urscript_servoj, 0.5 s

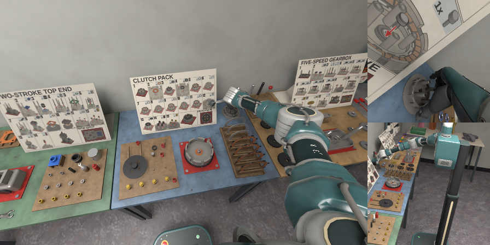R joints 62 39 -90 47 37 -42 45, 681 -412 841, -8 -36 -93, 98 -20 0, 65, tips 15 -7 124, 15 101 125, 6 44 74, -10 40 66, -21 39 59. Torso joints 812. Base. Head -11 53. Camera 128 -19 1525, 59 -11 -80, -19 -98 0
servoj([1.0790, 0.6720, -1.5634, 0.8251, 0.6512, -0.7323, 0.7883])
rq_move(83)
set_thumb([0.015, -0.007, 0.124])
set_index([0.015, 0.101, 0.125])
set_middle([0.006, 0.044, 0.074])
set_ring([-0.010, 0.040, 0.066])
set_little([-0.021, 0.039, 0.059])
set_torso([0.812])
set_base([0.000, 0.000, 0.0000])
set_head([-0.1924, 0.9243])

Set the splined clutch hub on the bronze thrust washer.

servoj([1.0448, 0.6206, -1.5586, 0.7291, 0.6423, -0.6768, 0.7874])
rq_move(84)
set_little([-0.021, 0.038, 0.058])
